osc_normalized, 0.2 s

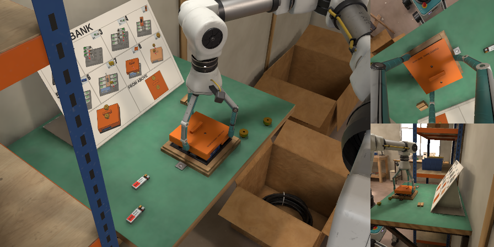R 450 -216 904, 0 0 -100, 90 43 0, 131, tips 0 -73 200, 59 35 200, -65 37 200. Camera 94 429 1582, 40 -63 -66, -85 -53 -1

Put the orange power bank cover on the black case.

[0.000, 0.003, -0.013, 0.000, 0.000, 0.000, -0.33, 0.000, -0.011, -0.001, 0.000, 0.000, 0.000, -0.007, 0.007, -0.006]
